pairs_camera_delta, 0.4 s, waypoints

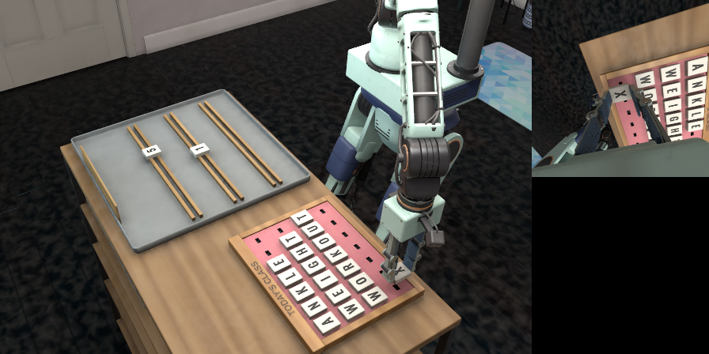R 264 177 1132, 1 75 67, -85 35 -38, 41. Base. Camera 957, -1 -75 -66

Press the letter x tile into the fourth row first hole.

position x=+2 y=+8 z=-1 rotation rx=-0.6 ry=+0.2 rz=-0.1 grip=-11
